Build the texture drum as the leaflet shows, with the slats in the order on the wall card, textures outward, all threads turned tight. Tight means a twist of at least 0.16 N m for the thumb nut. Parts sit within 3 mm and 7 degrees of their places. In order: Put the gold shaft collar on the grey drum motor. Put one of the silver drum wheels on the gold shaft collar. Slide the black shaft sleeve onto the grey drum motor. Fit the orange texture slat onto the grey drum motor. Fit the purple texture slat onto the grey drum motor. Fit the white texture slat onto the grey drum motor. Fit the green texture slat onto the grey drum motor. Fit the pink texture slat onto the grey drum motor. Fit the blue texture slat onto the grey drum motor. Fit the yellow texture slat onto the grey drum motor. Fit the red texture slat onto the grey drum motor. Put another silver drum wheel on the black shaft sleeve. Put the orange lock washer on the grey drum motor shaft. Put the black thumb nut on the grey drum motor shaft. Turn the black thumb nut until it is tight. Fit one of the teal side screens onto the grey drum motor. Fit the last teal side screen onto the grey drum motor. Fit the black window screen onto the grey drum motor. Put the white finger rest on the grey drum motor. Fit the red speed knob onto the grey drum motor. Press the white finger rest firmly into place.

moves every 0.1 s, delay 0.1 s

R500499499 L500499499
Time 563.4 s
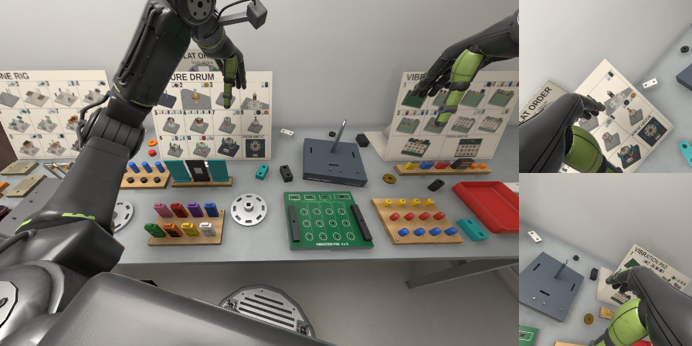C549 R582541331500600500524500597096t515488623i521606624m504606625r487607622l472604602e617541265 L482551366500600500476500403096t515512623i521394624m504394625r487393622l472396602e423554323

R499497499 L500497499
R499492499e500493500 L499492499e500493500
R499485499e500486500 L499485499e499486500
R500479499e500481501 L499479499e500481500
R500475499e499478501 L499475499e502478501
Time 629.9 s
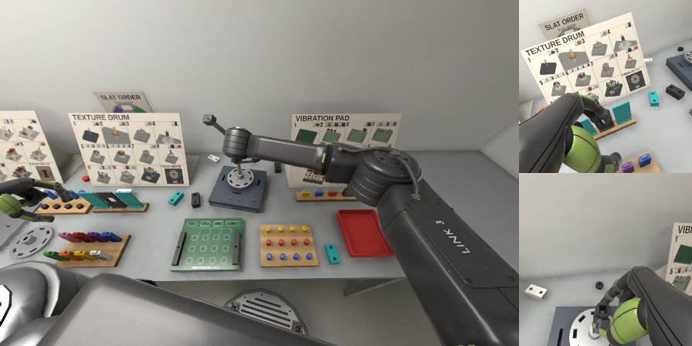C549 R479607364464590524553499585009t515529624i516561625m507545563r490543556l478542551e554559300 L365600307538593501501500400044t515483624i524424625m506424625r490460566l479461560e376550214

R501505499
hold
hold
hold
R502505499
R502512499
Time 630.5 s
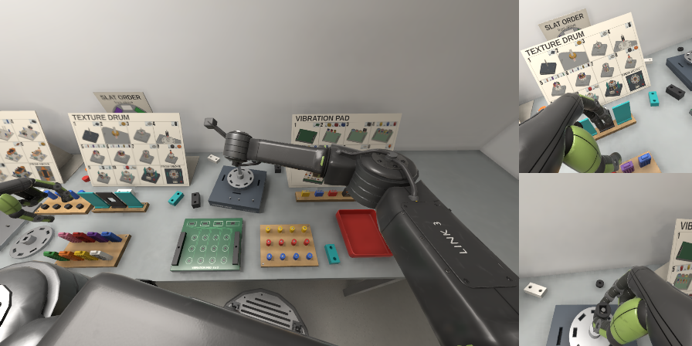C549 R479609364464590524553499585009t515529624i516561625m507545563r490543556l478542551e554561299 L365600307538593501501500400044t515483624i524424625m506424625r490460566l479461560e376550214

R501516500
R501516500
R501516499t504525491i504477491
R501516499
R501512500
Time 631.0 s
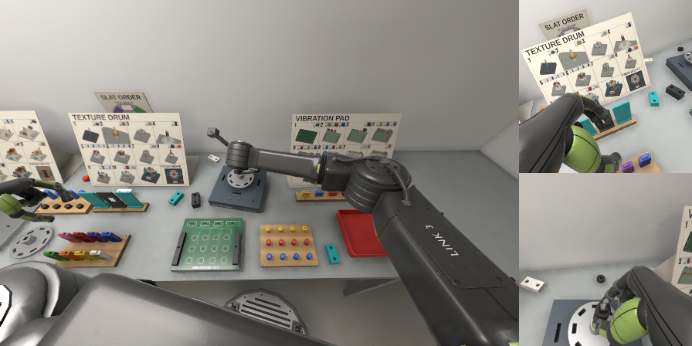C549 R480617364464590523553499584009t515529624i517561625m507545563r490543556l478542551e553565299 L365600307538593501501500400044t515483624i524424625m506424625r490460566l479461560e376550214

R500507500
R500507500
R500507500
R500506501
R500505501500500500500
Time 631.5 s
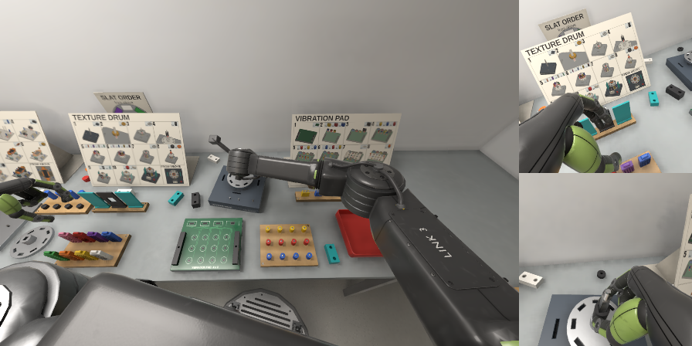C549 R480622364464590524554499584008t516530624i520562626m507545563r490543556l478542551e552567299 L365600307538593501501500400044t515483624i524424625m506424625r490460566l479461560e376550214

hold
hold
hold
Rt502513496i499487495
Rt501500500i500499500
Rt500498500i501502500
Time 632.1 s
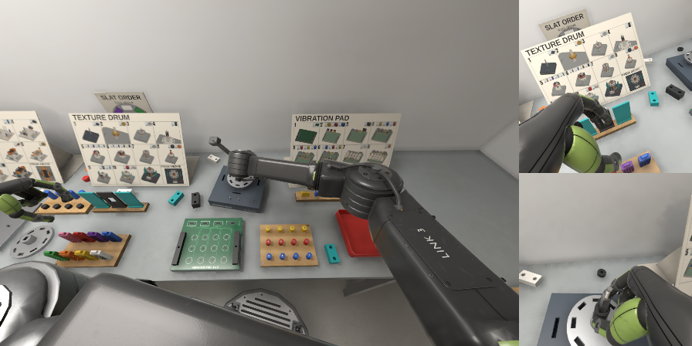C549 R479623364464590524554499584009t516529624i519562625m507545563r490543556l478542551e552568299 L365600307538593501501500400044t515483624i524424625m506424625r490460566l479461560e375550214

Rt500496500i501504500
Rt500491500i500511500m500499503r500499502l500499501
Rt499488500i498513500m500499506r500498506l501497503
Rt499493500i497509500r500499504l500499504
Ri497504500m499500506r501498504l500499503
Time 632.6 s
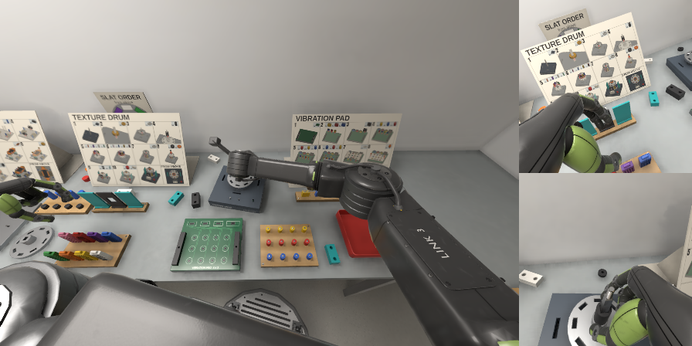C549 R479624364464590523554499584026t516518624i518574626m507543567r490541559l478540553e552568298 L365601307538593501501500400044t515483624i524424625m506424625r490460566l479461560e376550214

Ri498501500m499500506r500499505l501499506
hold
Rr500501503
Ri499500499m500500501r500500502
Rr500500501
Ri499500500
hold
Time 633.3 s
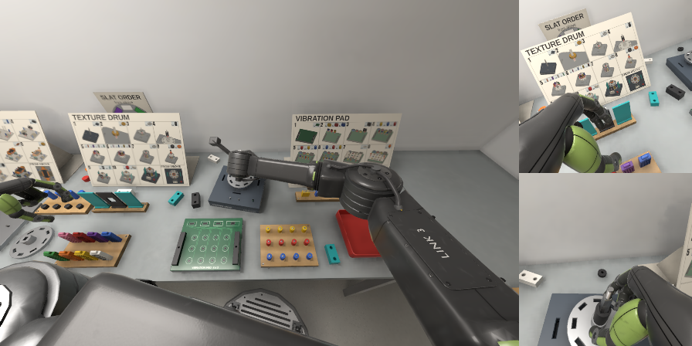C549 R479624364464590524554499584028t515517624i515576625m506543574r490540566l479539559e552568298 L365600307538593501501500400044t515483624i524424625m506424625r490460566l479461560e376550214

R504497497
R509494494e508501499
R512491491
R514492489
R515493489500498500500
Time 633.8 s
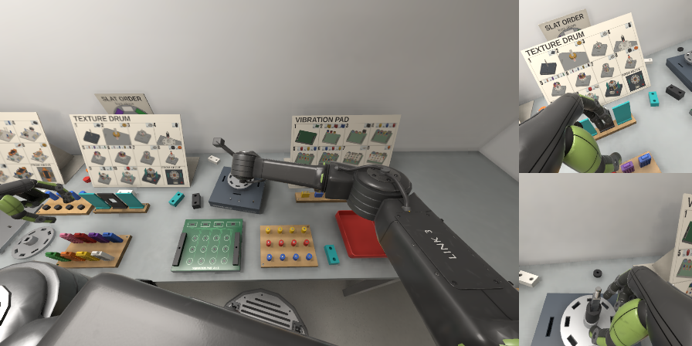C549 R483623362464590524554499584028t515517624i515577625m506543574r490540566l479539559e556569298 L365602307538593501501500400044t515483624i524424625m506424625r490460566l479461560e376551214

R516492490500496500500
R519493490500493500500
R523493489500489500500
R528493487499487500500
R531493486499485500500
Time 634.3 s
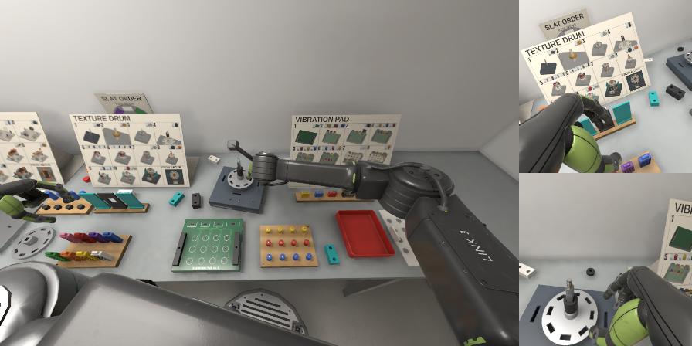C549 R493619356461590519542499591028t515517624i515577625m506543574r490540566l479539559e571566297 L365602307538593501501500400044t515483624i524424625m506424625r490460566l479461560e376551214

R532493486500484500500
R533493486500484500500
R532493486499484500500
R532492486499484500500
R532492486500484500500
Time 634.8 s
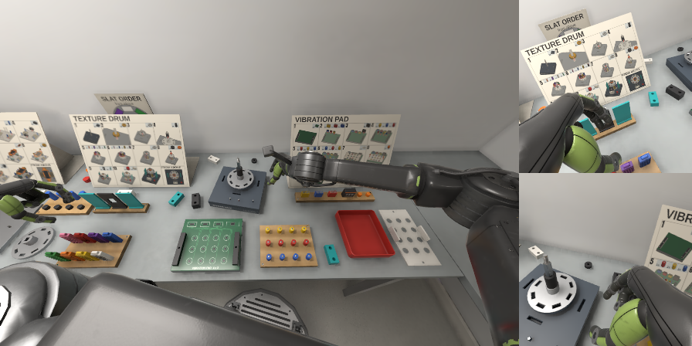C549 R510616348458591506514500599028t515517624i515577625m506543574r490540566l479539559e594561288 L365602307538593501501500400044t515483624i524424625m506424625r490460566l479461560e375551214

R532492487500484500500
R530493487499485500500
R527493488499486500500
R521494491500489500500
R514496494500493500500
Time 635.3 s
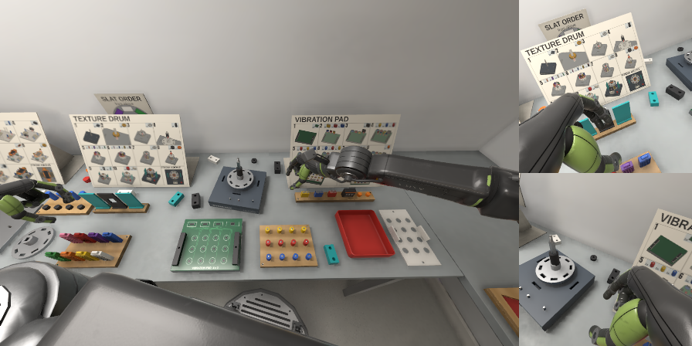C549 R526612341458591494486500599028t515517624i515577625m506543574r490540566l479539559e610553276 L364602307538593501501500400044t515483624i524424625m506424625r490460566l479461560e375551214

R508498497
R504499499500499500500
hold
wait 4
R501500499
hold
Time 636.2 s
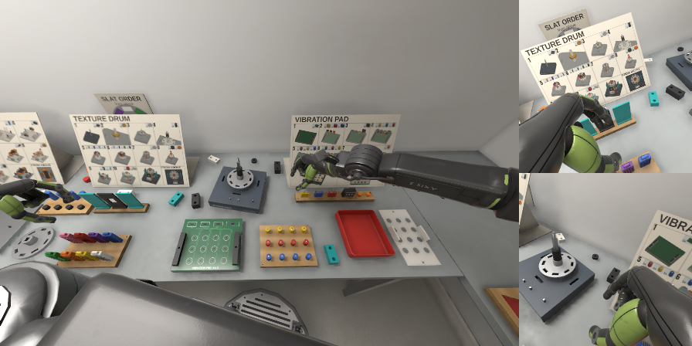C549 R529612340459591492481500598028t515517624i515577625m506543574r490540566l479539559e613552274 L364602307538593501501500400044t515483624i524424625m506424625r490460566l479461560e375551214

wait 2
Lt500501500i499499500m500501500
Lt500507502i498491502m499509497
Lt500517501i495481501m499525480
Lt500524499i494476498m500530459
Lt500522497i494481496m501521460
Li496490497
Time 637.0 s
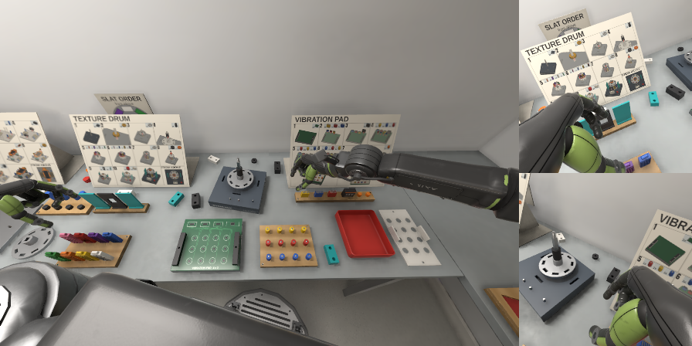C549 R529612340459591492481500598028t515517624i515577625m506543574r490540566l479539559e613552273 L364602307538593501501500400056t515499625i519405626m505450603r490460566l479461560e375551214

Li498496499m501501489
Lm500499494
hold
L499501496t500484502i499518502
L496505491t500483502
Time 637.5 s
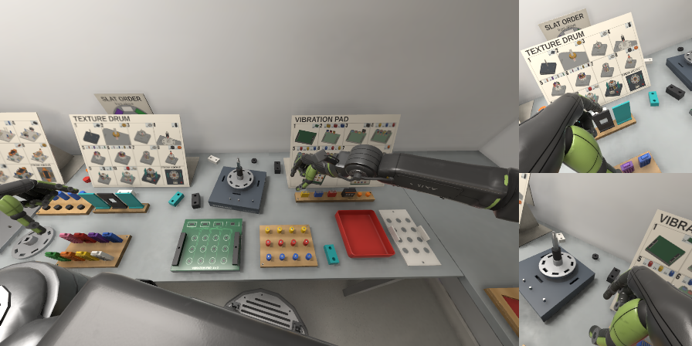C549 R529612340459591492481500598028t515517624i515577625m506543574r490540566l479539559e613552273 L364602307538593501501500400072t515512623i515394624m506456575r490460566l479461560e375551214

L493510484t500486501i500514501
R500499499 L491515479t500490500i500511500
L490517477500499501500t500490500i500511500
L489519477t500489500i500511500
L489519480t500491500i500512500
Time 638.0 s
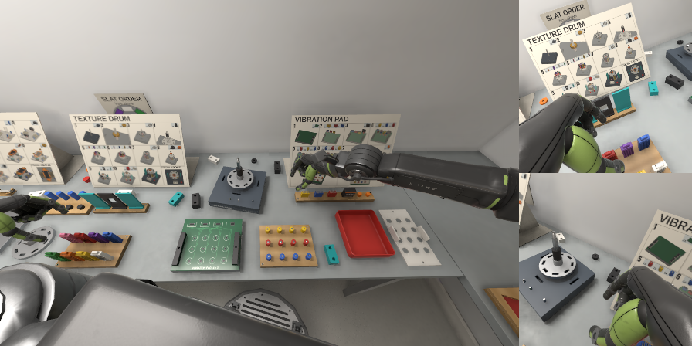C549 R529612340459591492481500598028t515517624i515577625m506543574r490540566l479539559e613552274 L360609298537593501502500400038t515490625i515419626m506456575r490460566l479461560e377554210

L491518482t500491500i500508500
L494518485t500491500i500507500
L496518490t500499499i500505499
L497517494t501489497i502516496m500500498r500500498l500500498
L499518497t500496499i500504499m500501500r499500500l500500499
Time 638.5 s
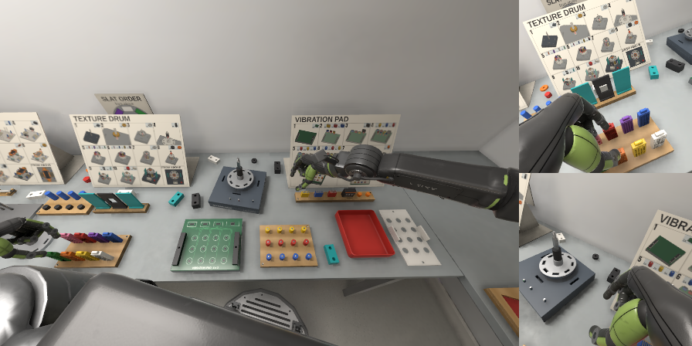C549 R529612340459591492481500598028t515517624i515577625m506543574r490540566l479539559e613552274 L355619290537593501502500400019t515478625i515431626m506456574r490460566l479461560e380560207

L500518498t501485497i502512497m500500498r500500499l500500498
L500517499t500501501i499493502m500500501r500500501l500500501
L500512500
L500505500
hold
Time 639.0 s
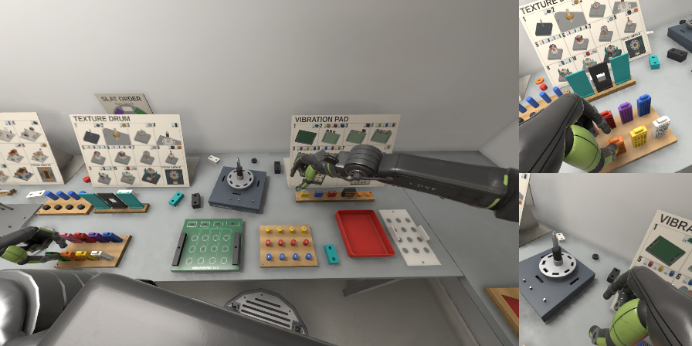C549 R529612340459591492481500598028t515517624i515577625m506543574r490540566l479539559e613552274 L355629289537593501502500400009t515471624i516436625m506456574r490460566l478461559e379564208

hold
L502502500
L502506500
L502507500
L502506499
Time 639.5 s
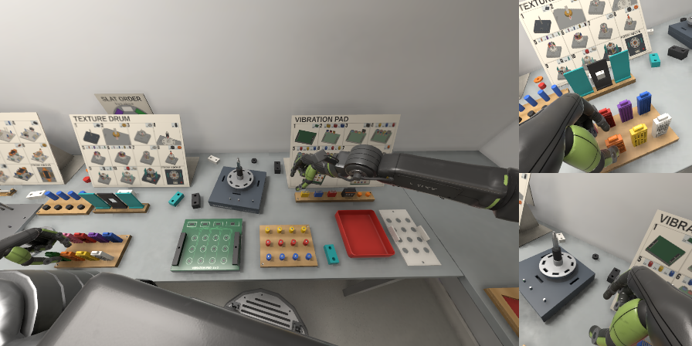C549 R529612340459591493481500598028t515517624i515577625m506543574r490540566l479539559e613552274 L355631289537593501502500400013t515473624i515434625m506456574r490460566l478461560e379565208

L501506499
L501506499
L501503499
hold
hold
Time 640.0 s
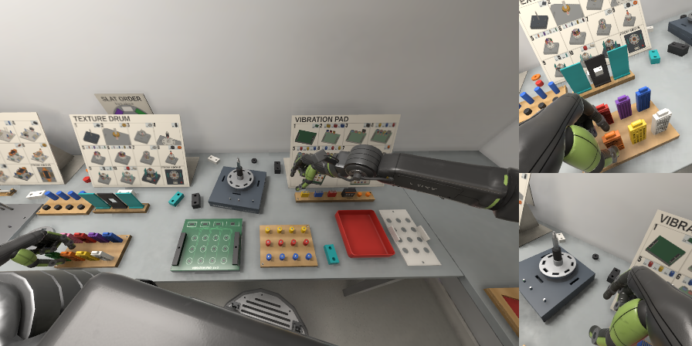C549 R529612340459591492481500598028t515517624i515577625m506543574r490540566l479539559e613552274 L355635288537593501502500400013t515473624i515434625m506456574r490460566l478461560e380567209

L501499500
Lt500495500i500505500
hold
Lt500495500i500505500
Lt500496500i501505500
Li501505500
Lt500497500i501505500
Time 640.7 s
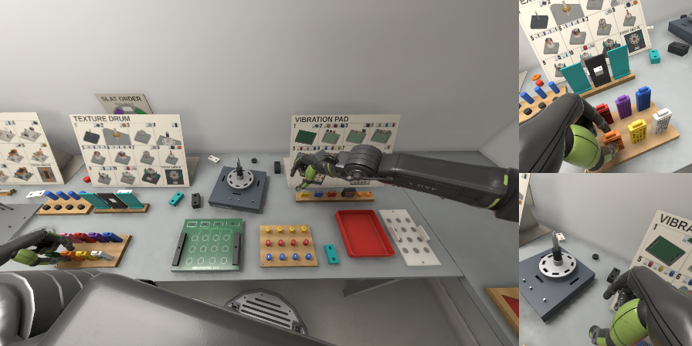C549 R529612340459591492481500598028t515517624i515577625m506543574r490540566l479539559e613552274 L355635289537593501502500400004t515468624i516440626m506456574r490460566l478461560e380567209

Lt499496500i500505500
Lt500495499i500506498
Lt502484494i503517493m500500497r500500498l501499498
Lt503473488i505526486r500500497
Lt504471486i506528485m500500497r500500497l501500497
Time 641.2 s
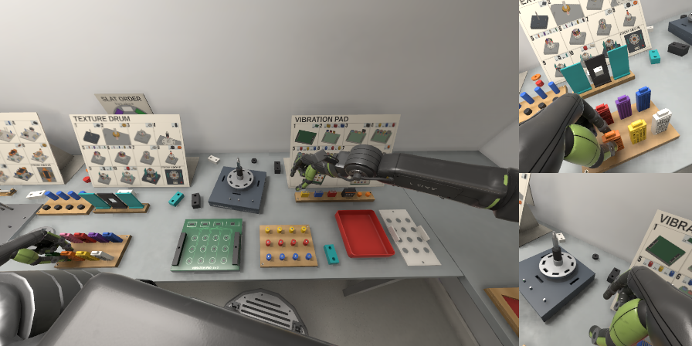C549 R529612340459591492481500598028t515517624i515577625m506543574r490540566l479539559e613552274 L355635289537593501502500400000t515466624i516444625m506456574r490460565l479461559e380567209

Lt504470487i505529485m500500497r500500497l500500498
Lm500500497r500500497l500500498
Lm500500497r500500497l500500498
Lm500500497r500500497l501499498
hold
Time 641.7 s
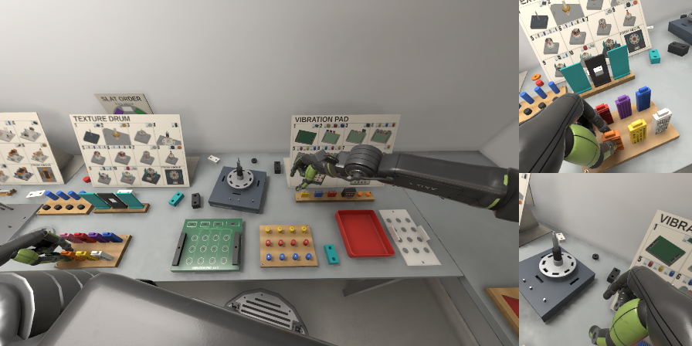C549 R529612340459591492481500598028t515517624i515577625m506543574r490540566l479539559e613552274 L355635289537593501502500400000t515464624i516445625m506456568r490460561l479460555e380567209

L501496500m500500497r500499497l500499498
L501492500
L501491499m500500497l500500498
L501492499
L501492500500500499500m500499498r500499499l500499499
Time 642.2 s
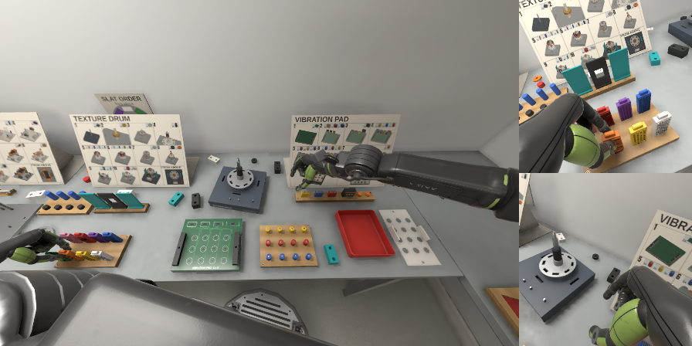C549 R529612340459591492481500598028t515517624i515577625m506543574r490540566l479539559e613552274 L355632289537593501502500400000t515464624i516445625m506456564r490459557l479459552e380566208

L501492500
L501492500
L501493500r499498499
L501495500
hold
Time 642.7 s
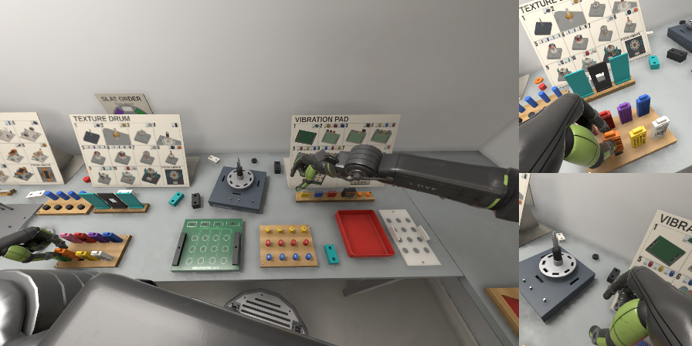C549 R529612340459591492481500598028t515517624i515577625m506543574r490540566l479539559e613552274 L355629289538593501502500400000t515464624i516445625m506455563r490458556l478458551e380565208

hold
hold
L501490499
L501479499
L502472499
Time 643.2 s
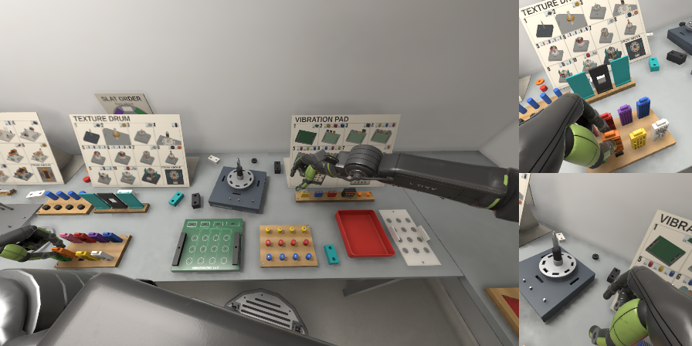C549 R529612340459591492481500598028t515517624i515577625m506543574r490540566l479539559e613552274 L355626289538593501502500400000t515464624i516445625m506455563r490457556l478458551e380564207

L503468500
L507468504500503500500
L512471508500506500500
L519479513500508500500
L525486518500511500500t506471487
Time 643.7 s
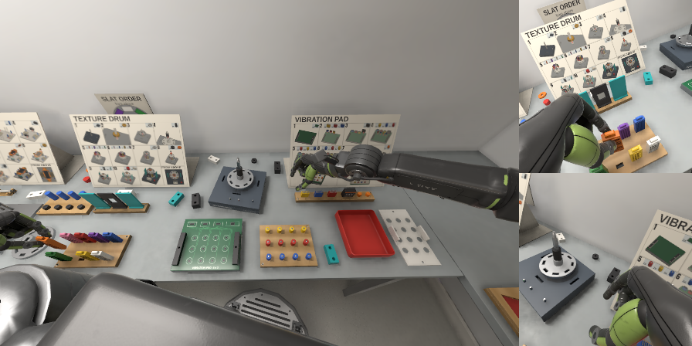C549 R529612340459591493481500598028t515517624i515577625m506543574r490540566l479539559e613552274 L359610291537593499496500400000t515464624i516445625m506455563r490457556l478458551e379557206

L531493522501514500500
L535497524501516499500
L536499525500516499500
L536498526500516500500
L537497525501516500500
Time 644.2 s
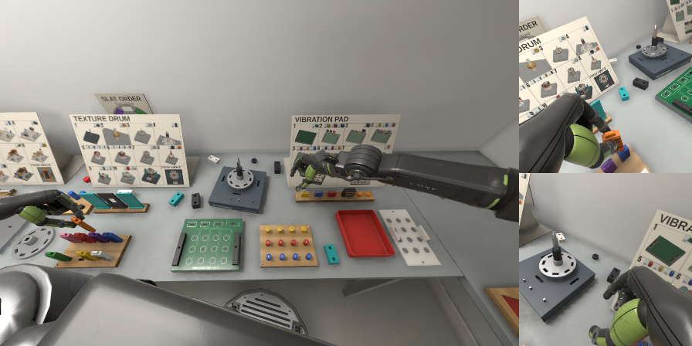C549 R529612340459591492481500598028t515517624i515577625m506543574r490540566l479539559e613552274 L376608303536592489469501405000t515464624i516445625m506455563r490457556l478458551e375556215

L537497525501517499500
L537497526501517499500
L536498526501516500500
L536498526500516500500
L536498526500516499500
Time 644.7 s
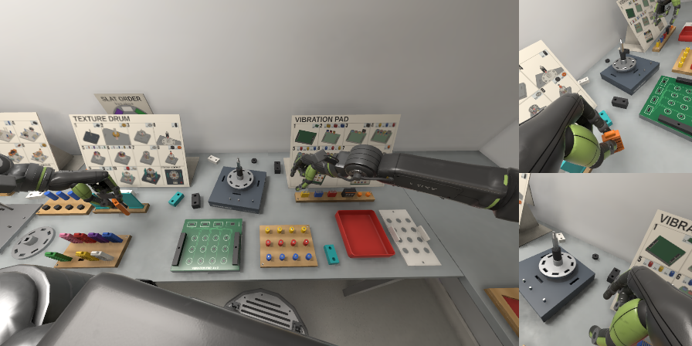C549 R529612340459591492481500598028t515517624i515577625m506543574r490540566l479539559e613552273 L396607317532592479441502419000t515464624i516445625m506455563r490457556l478458551e369555234

L537498525501517499500
L538497524501517500500
L537497523501516500500
L537498522501516500500
L537498522500516499500
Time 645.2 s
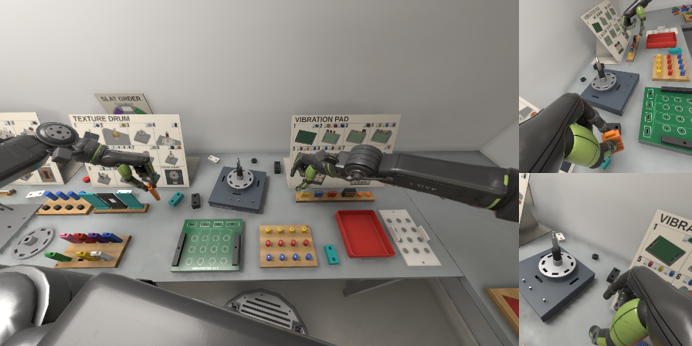C549 R529612340459591492481500598028t515517624i515577625m506543574r490540566l479539559e613552273 L415607331524592470419503442000t515464624i516445625m506455563r490457556l478458551e369553259

L537497523500516499500
L537497524501516500500
L538497524501516500500
L538497524500516499500
L538497524500517499500
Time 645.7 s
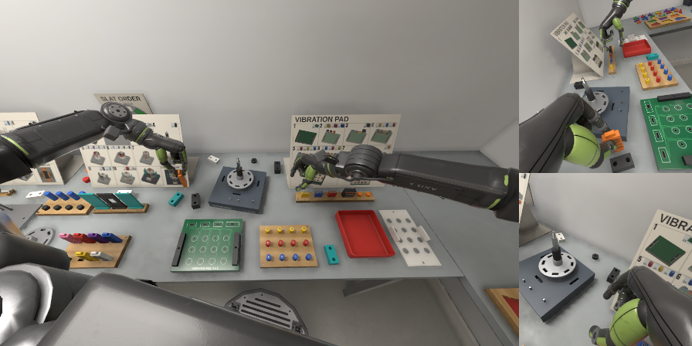C549 R528612340459591492481500598028t515517624i515577625m506543574r490540566l479539559e613552273 L435606345515592464405503470000t515464624i516445625m506455563r490457556l478458551e378552285

L537498523501516500500
L536499523501516500500
L532498520500514500500
L528498517500511500500e539500531
L525499515501509500500e537500525
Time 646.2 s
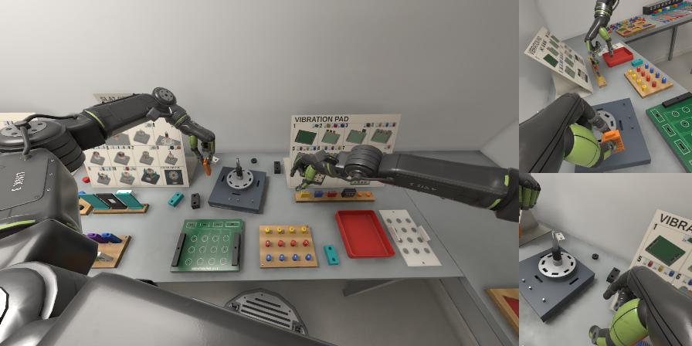C549 R528612339459591492481500598028t515517624i515577625m506543574r490540566l479539559e612552273 L453606357504592461400504499000t515464624i516445625m506455563r490457556l478458551e398553309

L524500514501508500500
L523503513500506500500
L522506513500504500500
L516509509
L510511505
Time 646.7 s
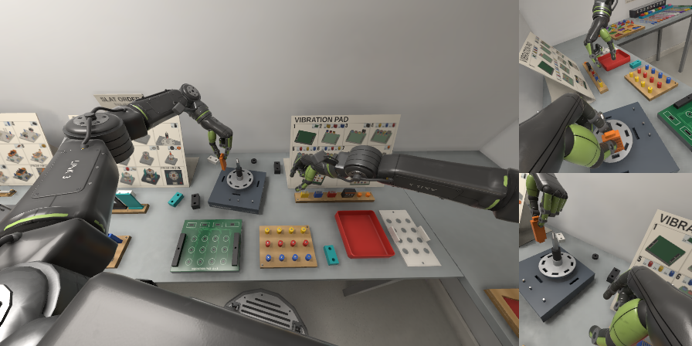C549 R528612339459591492481500598028t515517624i515577625m506543574r490540566l479539559e612552273 L465609366500592461401505511000t515464624i516445625m506455563r490457556l478458551e417555320

L504512502
L501512500
L500512499
L501512498
L501511498
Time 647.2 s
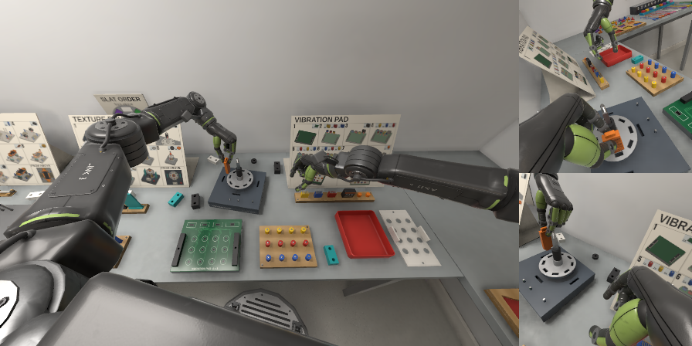C549 R528612339459591492481500598028t515517624i515577625m506543574r490540566l479539559e612552273 L467616367500592461401505510000t515464624i516445625m506455563r490457556l478458551e422559322

L500510498
L500506498
hold
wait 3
L500498498
L499498498
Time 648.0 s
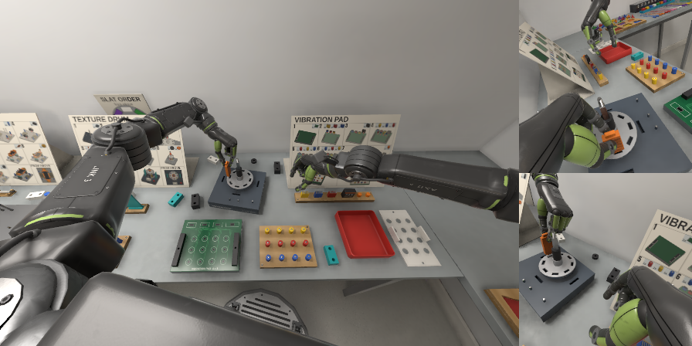C549 R528612339459591492481500598028t515517624i515577625m506543574r490540566l479539559e612552273 L467620367500592461401505510000t515464624i516445625m506455563r490457556l478458551e423562322

hold
hold
hold
L502500497501501501500
L503502497501503501500
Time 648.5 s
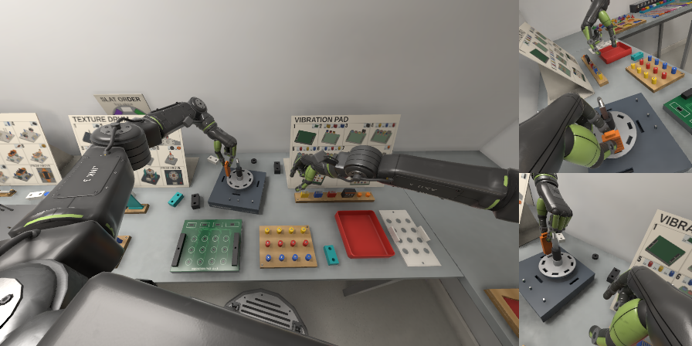C549 R528612339459591492481500598028t515517624i515577625m506543574r490540566l479539559e612552273 L467620367500592461401505511000t515464624i516445625m506455563r490457556l478458551e423562322

L503503498
L503504498500501501500
hold
hold
hold
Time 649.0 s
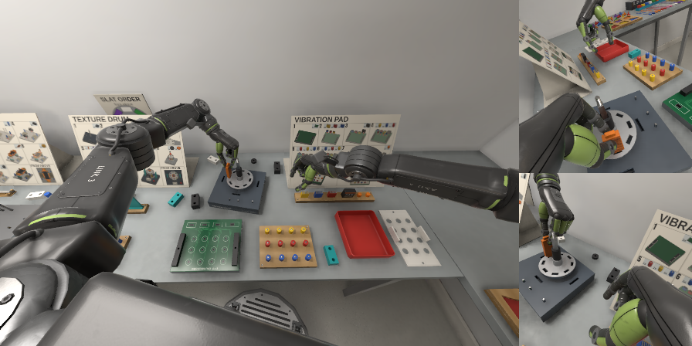C549 R528612339459591492481500598028t515517624i515577625m506543574r490540566l479539559e612552273 L468622367497592462401503513000t515464624i516445625m506455563r490457556l478458551e425562322

L500500498
L500502498
L500502498
L500502498
L500502498
L501502498
